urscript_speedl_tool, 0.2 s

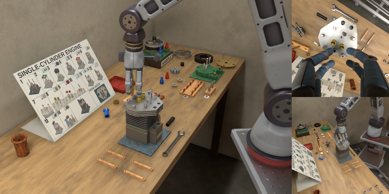R -41 529 940, -2 100 1, -3 1 -100, 32, tips 19 -25 146, 18 24 147, -18 23 147, -18 -24 147. Base. Camera 761, 0 52 86, 100 0 0

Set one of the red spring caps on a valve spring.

speedl(in_tool([0.047, -0.125, -0.028, 0.00, 0.01, 1.11]), a=5)
rq_move(191)
set_thumb([0.000, 0.005, 0.000])
set_index([0.000, 0.000, 0.000])
set_middle([0.000, 0.000, 0.000])
set_ring([0.000, 0.000, 0.000])
set_base([0.000, 0.000, 0.00])
